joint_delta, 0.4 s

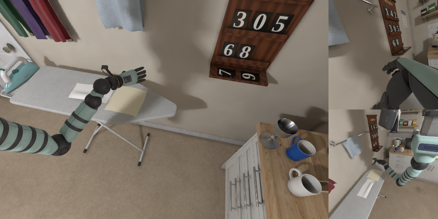R joints 27 11 111 -1 -52 58, 568 -249 188, 80 16 -57, 33 -92 20, 96, tips 15 -12 123, 26 105 124, 5 106 125, -16 107 122, -39 99 105. Torso joints 439. Base. Camera -77 -575 823, 56 13 -82, 22 -97 0

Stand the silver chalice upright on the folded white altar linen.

R554513451501567633500t500500500i499500500m500500500l499503498 B500500500
